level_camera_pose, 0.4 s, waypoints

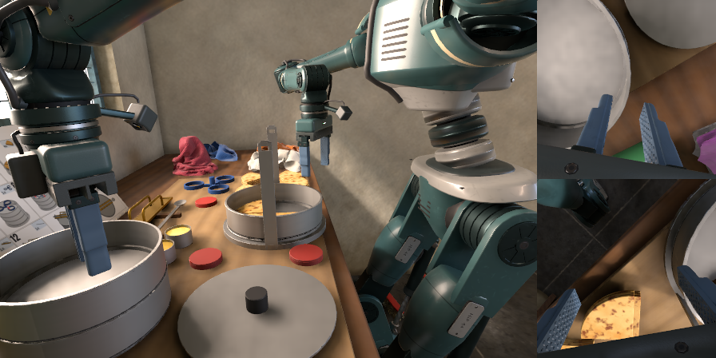R 107 193 761, 1 100 2, -56 2 -83, 100. L -194 154 291, 0 100 0, 67 1 -75, 30. Base. Camera 306, -2 28 96, 100 6 0
R527548440501600502444502417100 L451538323500600500567501425030 B500500500

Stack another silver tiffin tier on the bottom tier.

R517549461500600500406500465100 L451539323
